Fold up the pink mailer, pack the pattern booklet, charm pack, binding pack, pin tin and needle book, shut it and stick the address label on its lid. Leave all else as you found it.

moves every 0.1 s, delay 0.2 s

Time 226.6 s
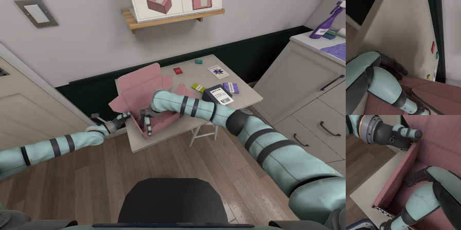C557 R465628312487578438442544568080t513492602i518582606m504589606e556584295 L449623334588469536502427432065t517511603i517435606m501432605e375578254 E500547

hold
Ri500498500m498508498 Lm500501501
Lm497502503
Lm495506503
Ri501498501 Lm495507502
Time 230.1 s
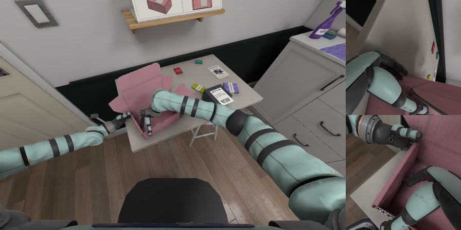C557 R465628312487578438442544568080t513493602i518581606m504589605e556584296 L449623334588469536502427432055t516501605i517435606m502433606e375578254 E500547

Ri501500500 Lt500476497
Ri500499500 L500501500t498476496m502502499
Lt496475495m500503500
Ri500498501 Lt494475495m498505502
Lt493475494m496506502
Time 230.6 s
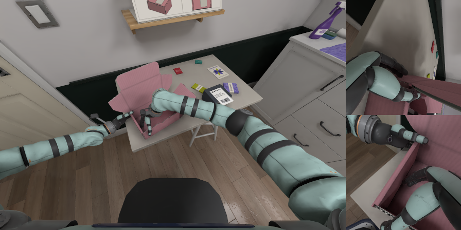C557 R465628313486578439442544568080t513493602i518582605m503590605e555584296 L449622334588469536502427432037t516482606i517435606m506431604e374578255 E500547

Rt499501501i500497501 Lt493476494m495507502
Ri500498500m498511497
Lt502478495m501501498
Rt499502500 Lt504478495m502498497
Lt505478495m503496497
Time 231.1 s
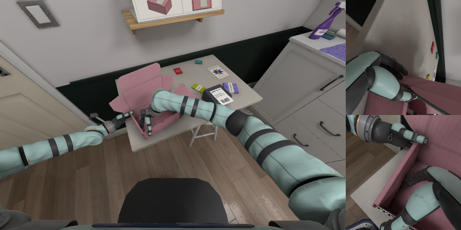C557 R465628313486578439442544568080t513492602i517580606m503590605e555584296 L449622335588469536502427432035t513481607i517435606m502432607e374578255 E500547

Ri501499501 Lm502499497
Rt499501500i501499500m498510498 Lm500501499
Lt498479495m498505501
hold
Rm498509498 Lt499479495m498503502
